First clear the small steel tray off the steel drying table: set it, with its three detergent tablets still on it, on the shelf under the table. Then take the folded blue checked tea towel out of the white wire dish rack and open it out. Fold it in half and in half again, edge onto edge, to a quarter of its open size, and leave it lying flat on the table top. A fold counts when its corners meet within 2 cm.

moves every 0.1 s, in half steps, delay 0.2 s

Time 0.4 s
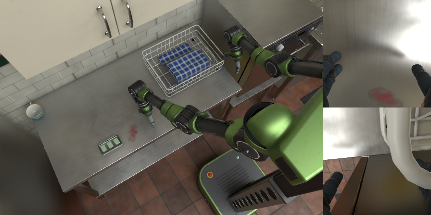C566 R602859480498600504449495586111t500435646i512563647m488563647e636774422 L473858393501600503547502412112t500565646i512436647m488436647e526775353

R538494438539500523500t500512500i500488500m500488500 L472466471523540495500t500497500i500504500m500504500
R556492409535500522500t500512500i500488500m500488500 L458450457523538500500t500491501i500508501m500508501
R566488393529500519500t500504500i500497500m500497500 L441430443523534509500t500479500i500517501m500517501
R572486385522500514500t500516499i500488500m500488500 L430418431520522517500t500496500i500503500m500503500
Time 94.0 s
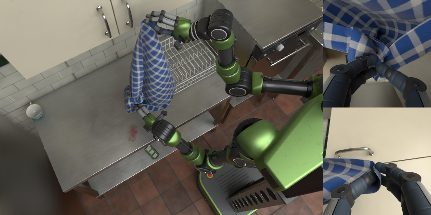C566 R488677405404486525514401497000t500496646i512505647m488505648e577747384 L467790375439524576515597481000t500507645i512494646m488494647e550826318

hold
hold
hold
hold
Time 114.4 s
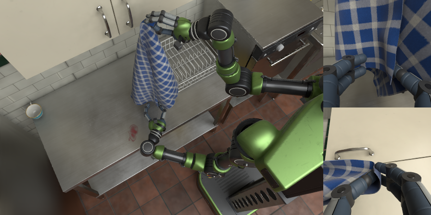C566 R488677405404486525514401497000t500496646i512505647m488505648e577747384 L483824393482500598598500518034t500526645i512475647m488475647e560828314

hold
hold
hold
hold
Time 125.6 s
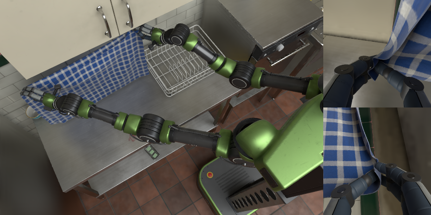C566 R465756464408497540503400499000t500496646i512505647m488505648e590770406 L347757381407478529479597507000t500505645i512498647m488496647e486758337

hold
hold
hold
hold
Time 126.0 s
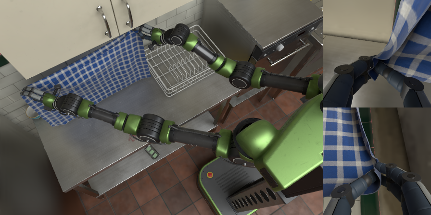C566 R465756464408497540503400499000t500496646i512505647m488505648e590770406 L347757381407478529479597507000t500505645i512498647m488496647e486758337

hold
hold
hold
hold
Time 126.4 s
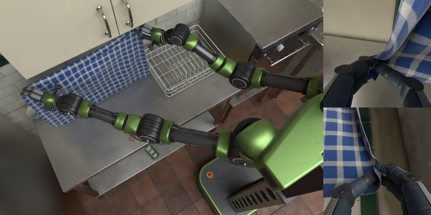C566 R465756464408497540503400499000t500496646i512505647m488505648e590770406 L347757381407478529479597507000t500505645i512498647m488496647e486758337

hold
hold
hold
hold
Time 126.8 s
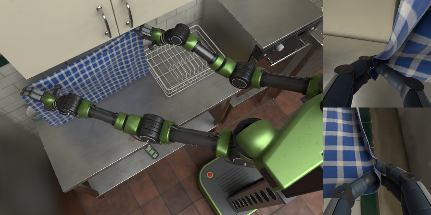C566 R465756464408497540503400499000t500496646i512505647m488505648e590770406 L347757381407478529479597507000t500505645i512498647m488496647e486758337

hold
hold
hold
hold
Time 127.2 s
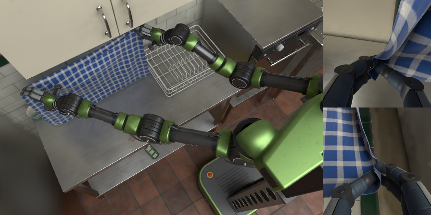C566 R465756464408497540503400499000t500496646i512505647m488505648e590770406 L347757381407478529479597507000t500505645i512498647m488496647e486758337

hold
hold
hold
hold
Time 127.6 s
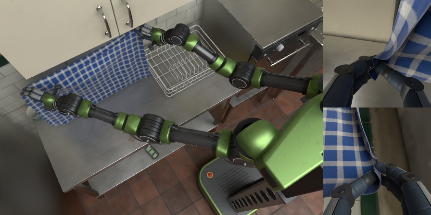C566 R465756464408497540503400499000t500496646i512505647m488505648e590770406 L347757381407478529479597507000t500505645i512498647m488496647e486758337

hold
hold
hold
hold
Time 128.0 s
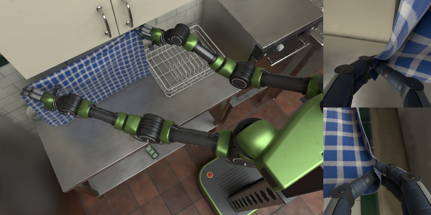C566 R465756464408497540503400499000t500496646i512505647m488505648e590770406 L347757381407478529479597507000t500505645i512498647m488496647e486758337

hold
hold
hold
hold
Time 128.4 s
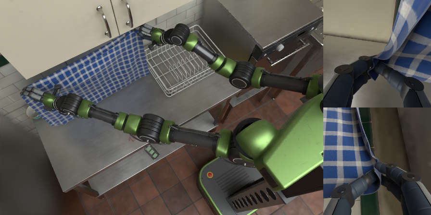C566 R465756464408497540503400499000t500496646i512505647m488505648e590770406 L347757381407478529479597507000t500505645i512498647m488496647e486758337

hold
hold
hold
hold
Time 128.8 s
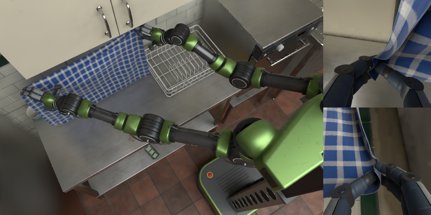C566 R465756464408497540503400499000t500496646i512505647m488505648e590770406 L347757381407478529479597507000t500505645i512498647m488496647e486758337

hold
hold
R516518482 L517516480499500496500
R527540462 L529538461496502490500
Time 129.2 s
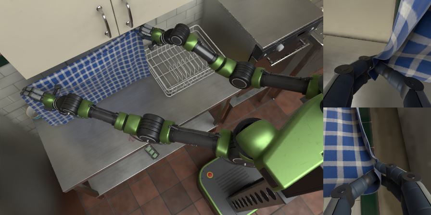C566 R465756464408497540503400499000t500496646i512505647m488505648e590770406 L347757381407478529479597507000t500505645i512498647m488496647e486758337

R539564443 L540560444495502486500
R543572433499498499500 L542568437495504486500
R548580426 L546576433495504486500
R552586424499496496500 L548584428495502486500
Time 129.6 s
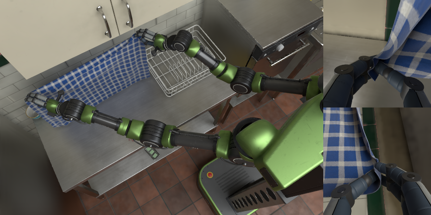C566 R468763459408497540503400499000t500496646i512505647m488505648e593778403 L351764375406484530485599505000t500505645i512498647m488496647e489768335

R555592421499496496500 L550588426495502486500
R555592419499494496500 L550590426495502486500
R555594419 L550590423495502483500
R553592417499496496500 L550590423495502483500
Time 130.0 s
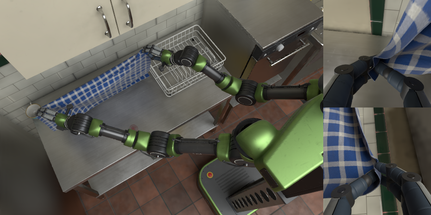C566 R477778446407499538500400500000t500496646i512505647m488505648e601794395 L359779363406493532493600502000t500505645i512498647m488496647e495783328

R553592417499496496500 L549590424495502486500
R553592417497494494500 L548592423494502489500
R553594417499494496500 L549592424494502489500
R555594419499494496500 L548592423494502489500
